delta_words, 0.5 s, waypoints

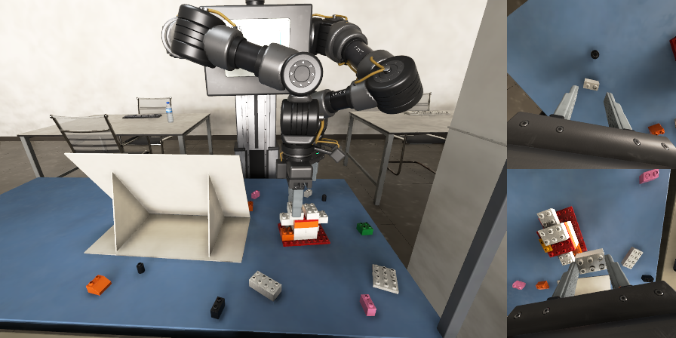R 91 296 484, 0 100 0, 0 0 -100, 46. L 194 370 778, -1 100 -1, -70 -1 -72, 47. Base. Camera 436, -1 38 92, 100 2 0

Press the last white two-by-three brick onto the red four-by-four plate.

R right 20 down 12 away 62 ccw 3 close 10 L right 0 B500500500
